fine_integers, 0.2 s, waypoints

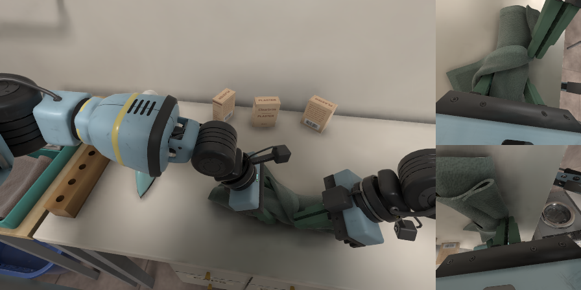R 388 -127 868, 0 56 -83, -100 0 0, 5. L 425 -68 844, 2 -56 -82, -100 0 -2, 58. Base. Head 9 49. Camera 201 12 1278, 65 10 -75, 15 -99 0
38783,-12737,86814,-18761,18789,5766,470,42524,-6772,84355,18806,-18914,6033,5778,0,0,0,1515,8487

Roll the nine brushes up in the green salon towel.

38827,-12726,86712,-18749,18746,5784,641,42691,-6544,84755,18844,-18900,5963,5786,1,39,1,1545,8487
